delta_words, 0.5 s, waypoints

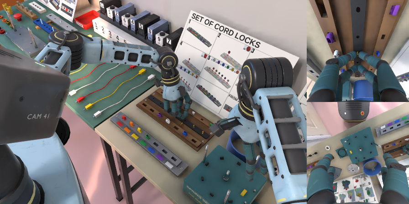R 187 542 355, 0 100 0, -40 0 92, 112, tips 19 -66 131, 19 66 131, -19 66 131, -19 -66 131. L 83 758 649, 24 94 -24, 70 0 71, 3, tips 18 9 131, 19 -10 132, -19 -7 130, -19 7 130. Base. Camera 791, -1 73 68, 100 2 0

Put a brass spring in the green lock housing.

R right 0 L left 21 up 35 near 21 tipaway 0 close 3t500498499i500504499m500502500r500499500 B500500500
